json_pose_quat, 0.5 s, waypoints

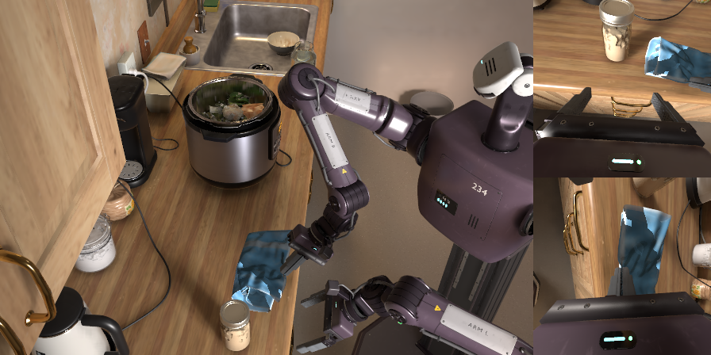R 458 -229 946, 61 -22 -76, 57 -54 61, 2. L 537 -62 974, 53 -52 -67, -70 -71 0, 110. Camera 1033 453 2079, -44 -59 -67, -80 60 0
{"right": {"position": [0.458, -0.229, 0.946], "rotation": [0.247, 0.844, 0.410, 0.240], "gripper": 0.002}, "left": {"position": [0.537, -0.062, 0.974], "rotation": [0.153, 0.846, -0.345, 0.377], "gripper": 0.110}}

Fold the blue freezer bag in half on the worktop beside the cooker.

{"right": {"position": [0.464, -0.234, 0.990], "gripper": 0.001}, "left": {"position": [0.552, -0.102, 0.957], "rotation": [0.143, 0.840, -0.358, 0.382]}}
